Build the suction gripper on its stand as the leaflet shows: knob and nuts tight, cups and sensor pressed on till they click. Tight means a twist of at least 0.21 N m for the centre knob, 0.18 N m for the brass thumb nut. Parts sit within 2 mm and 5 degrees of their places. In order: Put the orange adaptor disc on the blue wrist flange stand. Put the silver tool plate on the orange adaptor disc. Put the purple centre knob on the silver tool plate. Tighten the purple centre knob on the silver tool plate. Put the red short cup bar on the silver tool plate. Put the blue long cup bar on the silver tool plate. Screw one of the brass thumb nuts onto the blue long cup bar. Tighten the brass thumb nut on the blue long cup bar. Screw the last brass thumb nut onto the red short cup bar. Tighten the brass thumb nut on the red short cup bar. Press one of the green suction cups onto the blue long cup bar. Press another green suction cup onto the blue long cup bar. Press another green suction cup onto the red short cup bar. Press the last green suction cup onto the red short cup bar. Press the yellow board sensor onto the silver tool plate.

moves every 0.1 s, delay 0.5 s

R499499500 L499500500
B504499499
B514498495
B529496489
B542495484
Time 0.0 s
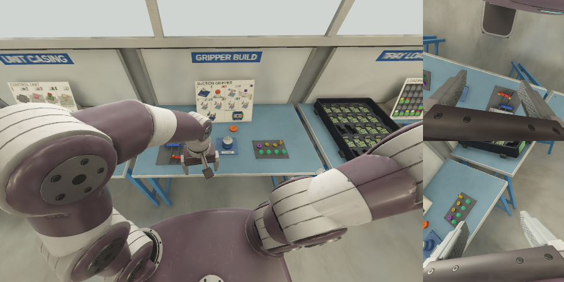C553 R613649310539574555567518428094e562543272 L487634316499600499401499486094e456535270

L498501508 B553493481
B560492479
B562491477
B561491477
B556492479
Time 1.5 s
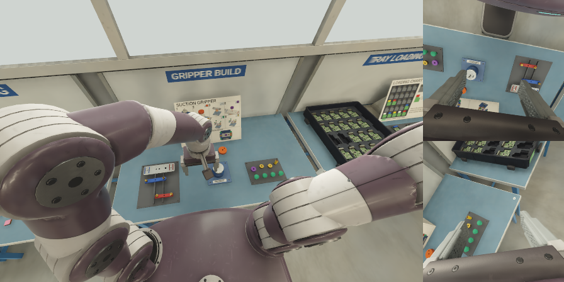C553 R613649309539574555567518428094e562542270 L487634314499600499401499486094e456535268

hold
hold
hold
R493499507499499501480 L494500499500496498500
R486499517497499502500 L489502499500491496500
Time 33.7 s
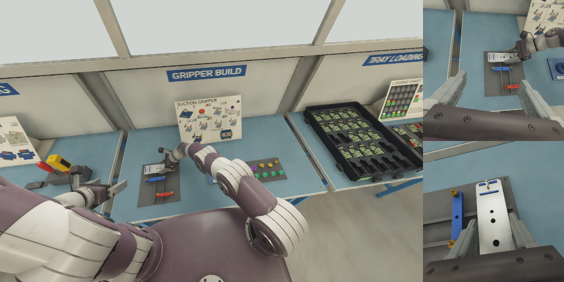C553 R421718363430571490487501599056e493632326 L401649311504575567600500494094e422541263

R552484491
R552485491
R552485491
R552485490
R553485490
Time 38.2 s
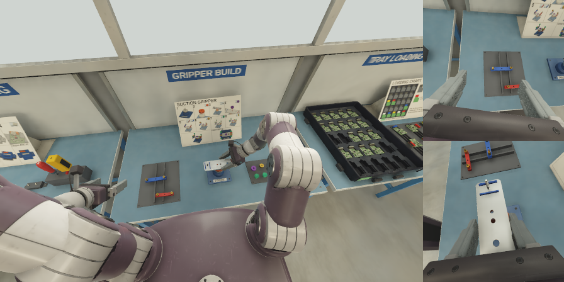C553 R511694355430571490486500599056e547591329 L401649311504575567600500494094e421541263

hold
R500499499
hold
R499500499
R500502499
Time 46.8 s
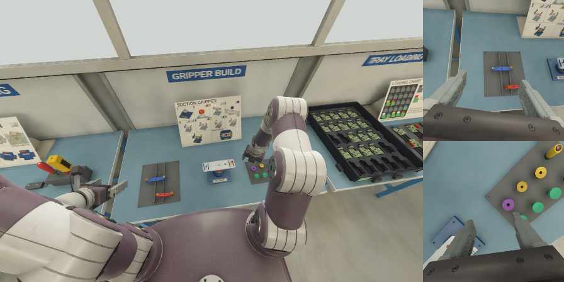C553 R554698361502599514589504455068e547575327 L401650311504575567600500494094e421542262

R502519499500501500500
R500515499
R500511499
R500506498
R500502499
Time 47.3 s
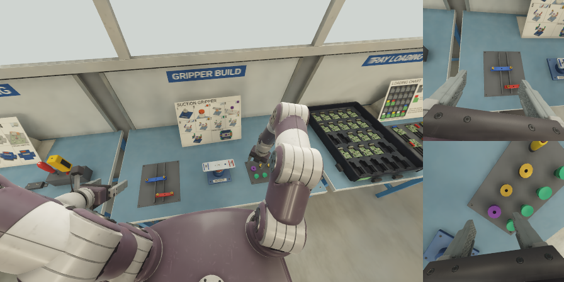C553 R562707361500600500583500444068e554584332 L401650311504575567600500494094e421542263

hold
hold
R500500499500500500478
R499505498
R499510498
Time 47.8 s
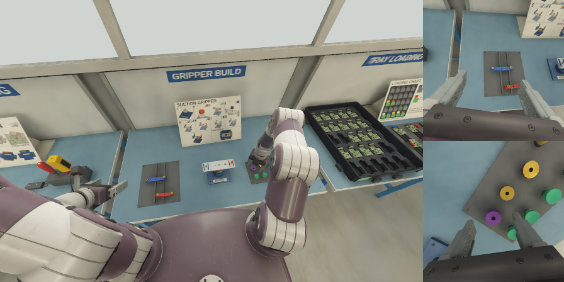C553 R562714360500600500583500444068e555591334 L401650311504575567600500494094e421542263

R499512498
R500512498
R500510499
R500507499
R500503499
hold
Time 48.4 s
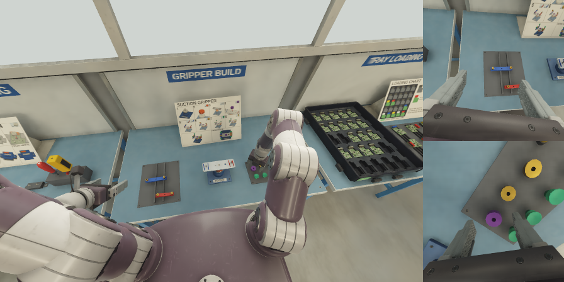C553 R562716360500600500583500444068e555593335 L401650311504575567600500494094e421542263

hold
R500499499500500499460
R500499499500500499460
R500499499500500500466
hold
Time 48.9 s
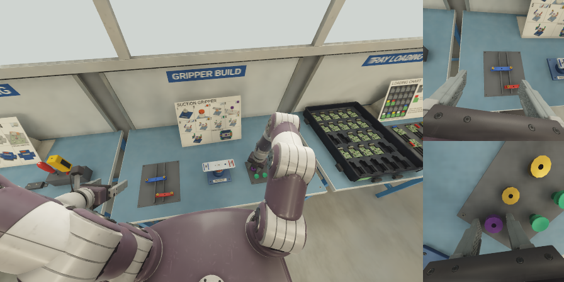C553 R562721360500600500583500444046e555598336 L401650311504575567600500494094e421542263

hold
hold
R500490499
R500480499
R499469498
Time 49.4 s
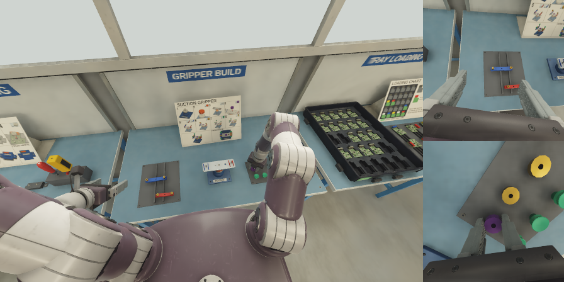C553 R562721360500600500583499444031e555598336 L401650311504575567600500494094e421542263

R497462498
R489457497500499500500
R478457496500497500500
R465464494499496500500
R456473493499495501500
R451480492500495501500
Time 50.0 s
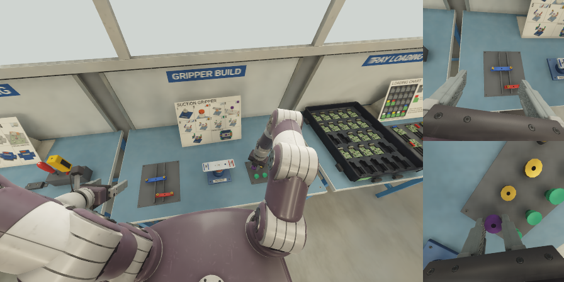C553 R562714360500600500583500444031e555591334 L401650311504575567600500494094e421542262

R449483492500495501500
R449485492500494501500
R451486492500494501500
R454487492500495501500
R457488493499496501500
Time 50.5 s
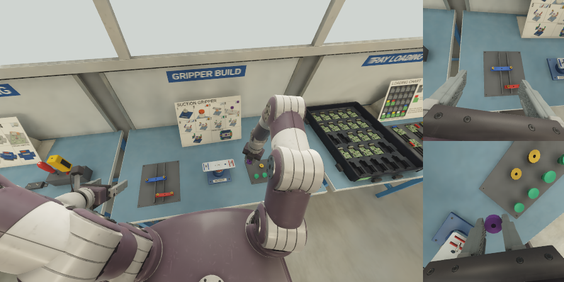C553 R549695359501600500586499448031e544574328 L401650311504575567600500494094e421542263

R462491494499496501500
R466496495500496501500
R473504495500497501500
R481511496500498501500
R491515498
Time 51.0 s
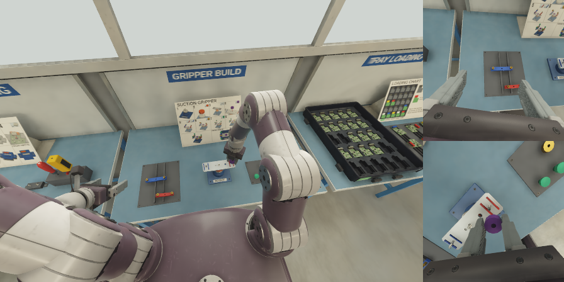C553 R524687355501600501590499457031e528567323 L401650311504575566600500494094e421542263

R498516499
R500513500
R501509499
R501504499
R501501499
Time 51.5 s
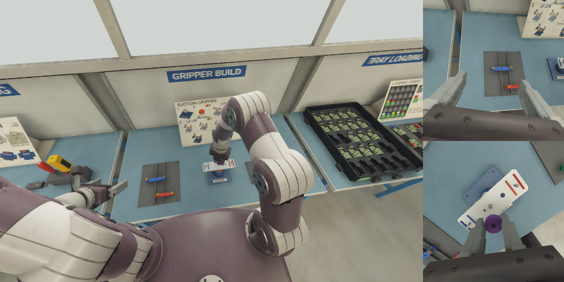C553 R508687354501600501592499462031e519568321 L401650311504575567600500494094e421542263

hold
hold
R501499500
R502500502
R503500503
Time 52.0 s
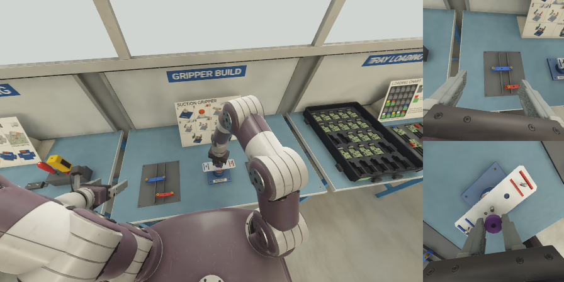C553 R507693353500600501593500462031e517573324 L401650311504575567600500494094e421542263

R503500504
R502500504
R502500503
R503500503
R503500503
R503501502
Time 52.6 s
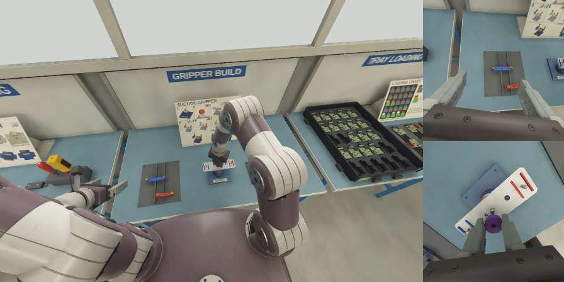C553 R507694354500600501593500462031e517573324 L401650311504575567600500494094e421542263

R502503501
R501504500
R501505499
R501505499
R501504499
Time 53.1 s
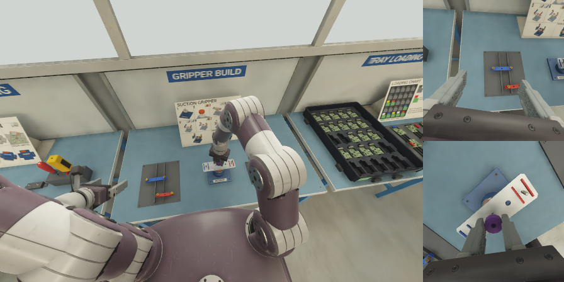C553 R508694357500600501593500462031e518574325 L401650311504575567600500494094e421542263

R500504499
R500504499
R501504499
R501499499
hold
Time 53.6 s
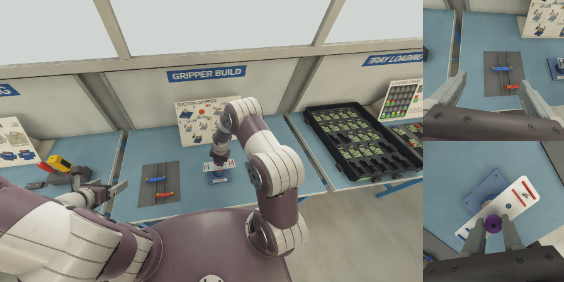C553 R509697357500600501593500462031e518576327 L401650311504575567600500494094e421542263

hold
hold
hold
hold
R500499499500522500500
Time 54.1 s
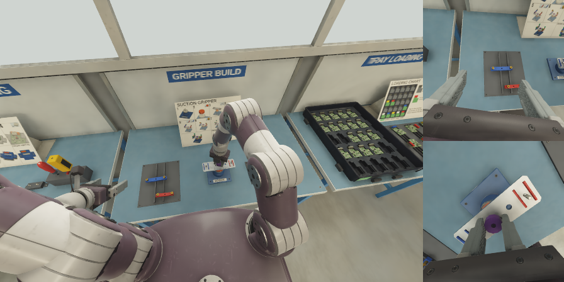C553 R509698358501600501593500462031e518577327 L401650311504575567600500494094e421542263

R500499499500544501500
R500499499500555501500
R500499499500556501500
R500499499501556502500
R500499499501556502500
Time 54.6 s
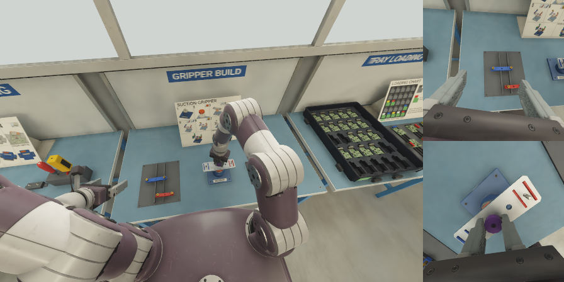C553 R509698357501600501593500462031e518577327 L401650311504575567600500494094e421542263

R500499499501556501500
R500499499500556501500
R500499499501556502500
R500499500501556502500
R500499500500556501500
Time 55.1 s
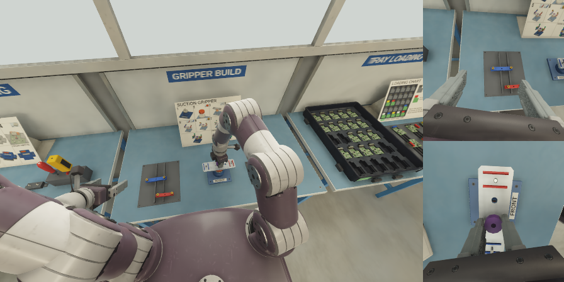C553 R509698357501600501527500404031e518577327 L401650311504575567600500494094e421542263

R500499500500556501500
R500499500500556502500
R500499500500556502500
R500499500501556502500
R500499500501555502500
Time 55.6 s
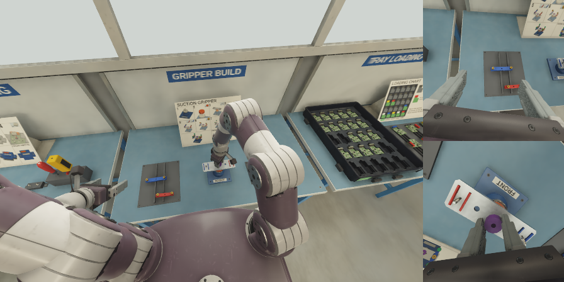C553 R508698357501600501433501426031e518577327 L401650311504575567600500494094e421542263

R500499500501556502500
R500499500500556502500
R500499500501556502500
R500499500501556502500
R500500500501556501500
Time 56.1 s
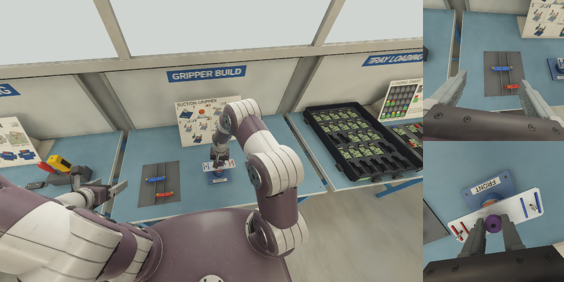C553 R509698357501600501402501517031e518577327 L401650311504575567600500494094e421542263

R500500500501556501500
R501500500501555501500
R501500499501555502500
R500500499501556501500
R501500499501552501500
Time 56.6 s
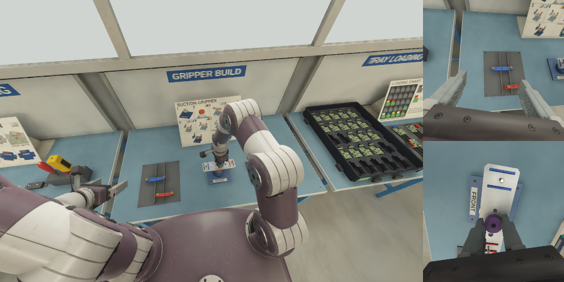C553 R508698357501600500462500593031e518578327 L401650311504575567600500494094e421542263

R501500499501534500500
hold
R500499499500502500500
hold
hold
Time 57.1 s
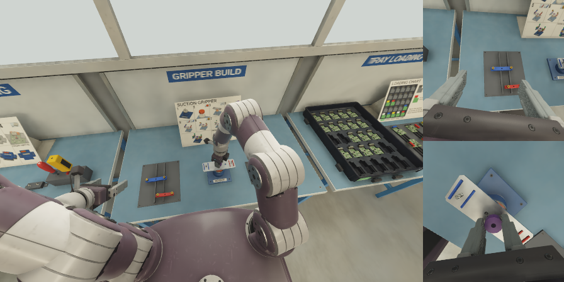C553 R508698357500600500558499581031e518578327 L401650311504575567600500494094e421542263

R500500499500498500510
R501500499500494500508
R501500499500476500500
R501499499500456499500
R501499499500445499500
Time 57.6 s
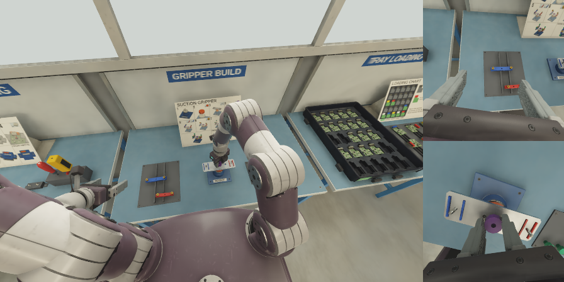C553 R508698357501600501580499560031e518577326 L401650311504575567600500494094e421542263

R501499499500444499500
R501499499500444499500
R500499499500444499500
R500499499500444500500
R501499499500444500500
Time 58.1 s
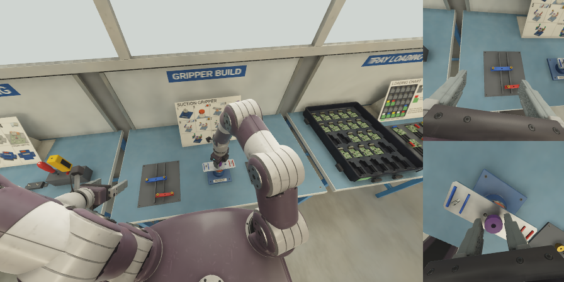C553 R509698357501600501556499583039e518578327 L401650311504575567600500494094e421542263

R502499499500444499500
R501500499500443499500
R501500499500443499500
R501499499500444499500
R501499499500444499500
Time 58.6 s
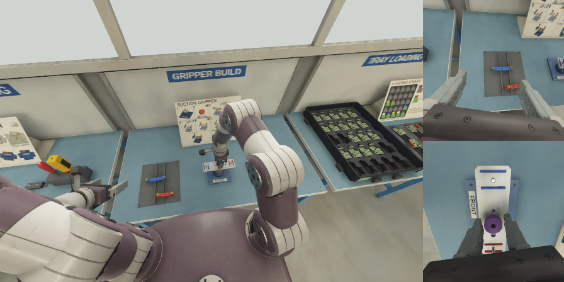C553 R508698357501600501459499591039e518577327 L401650311504575567600500494094e421542263

R500499499500444499500
R501499499500444499500
R501499499500444499500
R501499499500444499500
R501499499500443499500
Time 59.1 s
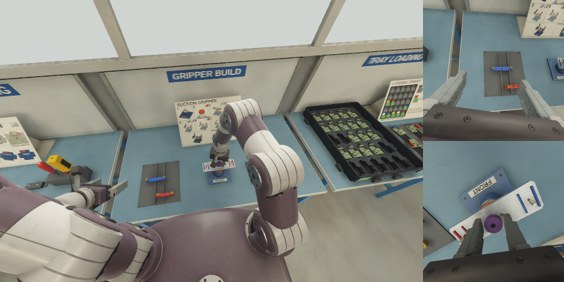C553 R509698357501600501401500513039e518577327 L401650311504575567600500494094e421542263

R501499499500443499500
R501500499500444499500
R501500499500444499500
R501499499500444499500
R501499499500444499500
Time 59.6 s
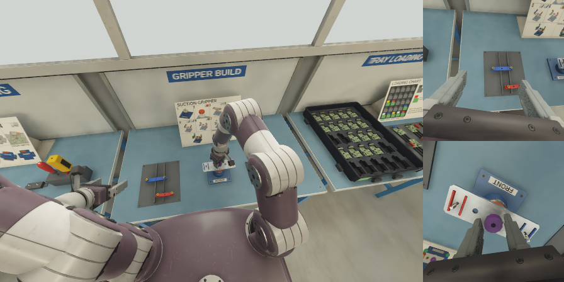C553 R508698357501600501437501422039e518577327 L401650311504575567600500494094e421542263

R501499499500444499500
R501500499500444500500
R501499499500444500500
R501499499501444499500
R500499499501447499500
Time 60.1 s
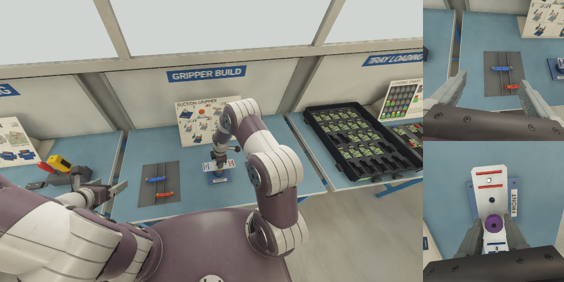C553 R508698357501600501533500406039e518577327 L401650311504575567600500494094e421542263

R500499499500466500500
R501499499500487500500
hold
hold
hold
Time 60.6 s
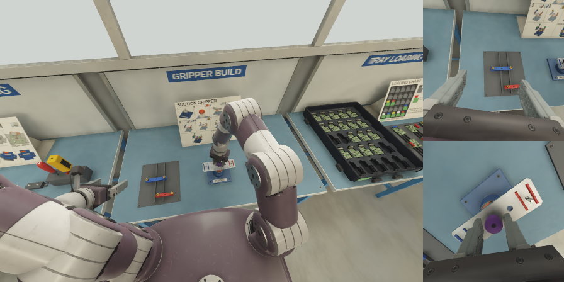C553 R509698357501600501598499479039e518577327 L401650311504575567600500494094e421542263

hold
R501499499500501500461
R501499499500503500500
R501500499500503500500
R500500499500506501500
R500500499500524501500
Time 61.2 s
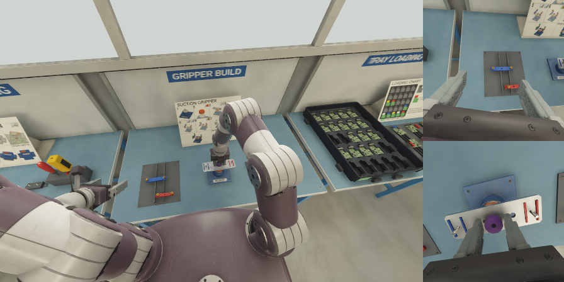C553 R508698357501600501600499509039e518577327 L401650311504575567600500494094e421542263

R500500499500544501500
R500500499500555501500
R500500499500557501500
R500500499501556502500
R500500499501556502500
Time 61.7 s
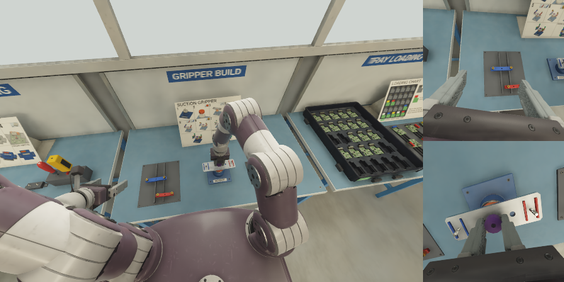C553 R508698357501600501600499500030e518577327 L401650311504575567600500494094e421542263

R500500499501557501500
R500500499500557501500
R500500499500556502500
R500500499501556502500
R500500499500556501500
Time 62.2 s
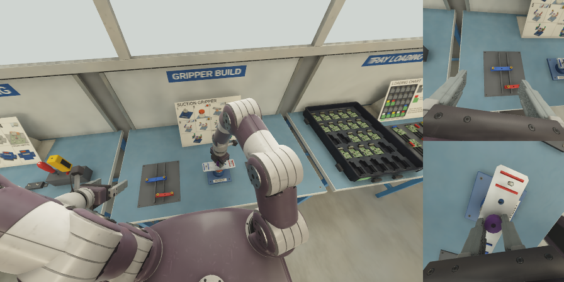C553 R508698357501600501556500417030e517577327 L401650311504575567600500494094e421542263

R500500500500556501500
R500500500500556501500
R500500500500557501500
R500500500500557502500
R500500500501557502500
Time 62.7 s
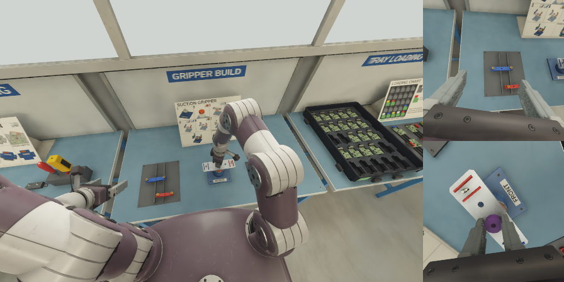C553 R508698357501600501459501409030e518577327 L401650311504575567600500494094e421542263

R500500500501557502500
R500500500501556501500
R500500500500556502500
R500500500501556502500
R500500499501557502500
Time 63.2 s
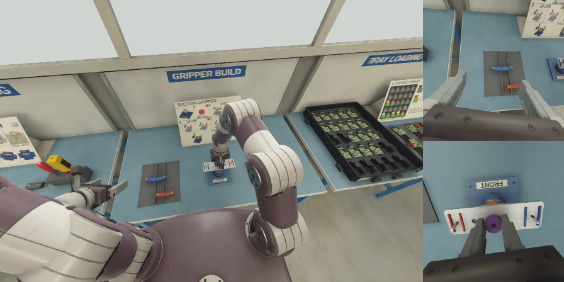C553 R508698357501600501401501487030e517578327 L401650311504575567600500494094e421542263

R500500500501556501500
R500500500501556501500
R500500500501556501500
R500500500501557502500
R500500500501556501500
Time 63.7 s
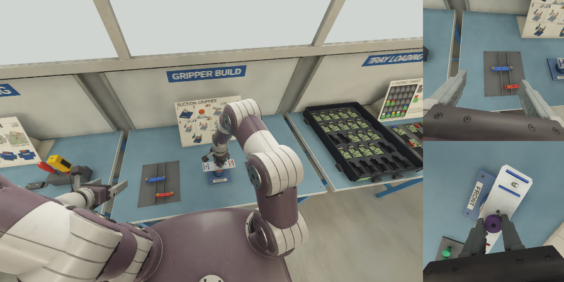C553 R508698357501600500437500578030e517578327 L401650311504575567600500494094e421542263

R500500499501556501500
R500500499501553501500
R500500499500534501500
R500500499500513500500
hold
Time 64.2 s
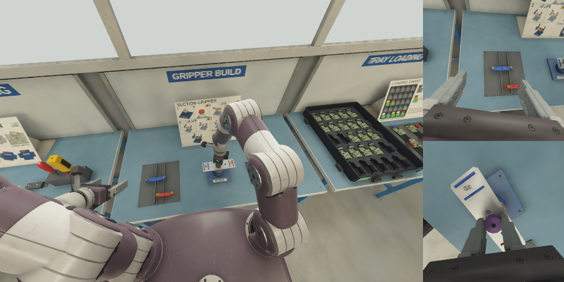C553 R508698357500600501534499594030e518578327 L401650311504575567600500494094e421542263

hold
R500500499500499500510
R500500499500494500509
R500499499500475500500
R501499500500456500500
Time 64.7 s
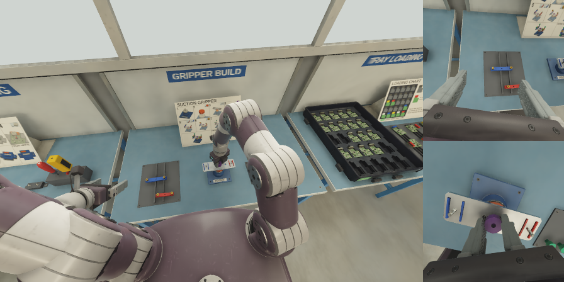C553 R508698357501600501581499558030e518578327 L401650311504575567600500494094e421542263

R502499500500446499500
R502499499500443499500
R501499498500443499500
R500499499500443500500
R500499499500443499500
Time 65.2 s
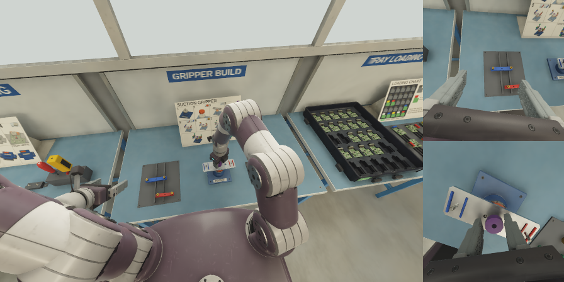C553 R508698357501600501566499575039e518578327 L401650311504575567600500494094e421542263

R501500499500444499500
R501500499500444499500
R501499499500443499500
R501499499500443499500
R501499499500443499500
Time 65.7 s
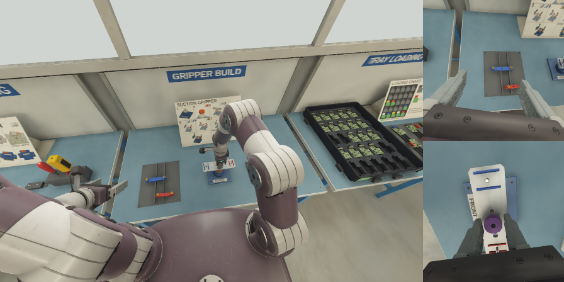C553 R508698357500600501470499595039e518578327 L401650311504575567600500494094e421542263

R501499499500443499500
R501499499500444499500
R501500499500444499500
R501500499500443499500
R501499499500443499500
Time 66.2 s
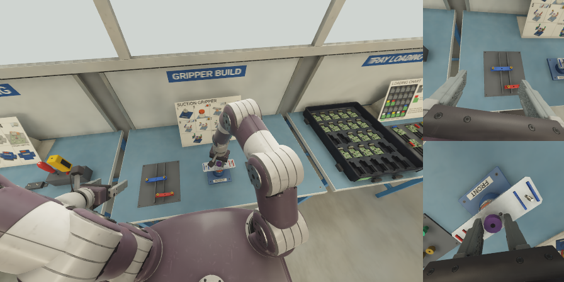C553 R508698357501600501403500524039e518578327 L401650311504575567600500494094e421542263

R501499499500443499500
R501499499500444499500
R501499499500444499500
R501499499500443499500
R501500499500443499500
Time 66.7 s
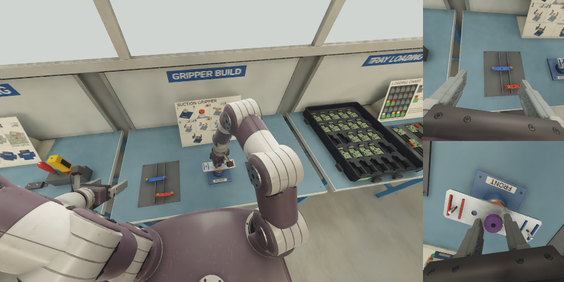C553 R508698357500600501429501429039e518578327 L401650311504575567600500494094e421542263

R501500499501443499500
R501499499501443499500
R501499499500443499500
R500499499500444499500
R500499499500444499500
